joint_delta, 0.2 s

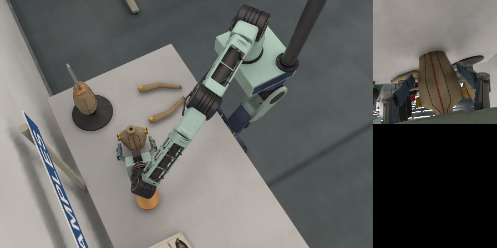R joints -34 87 -20 42 -20 91 136, 567 77 58, -19 -80 -57, 97 -23 0, 114. Torso joints 350. Base. Camera 644 615 1344, -21 -36 -91, -88 48 1

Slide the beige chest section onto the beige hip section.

R501483497548499467504500 B500500500
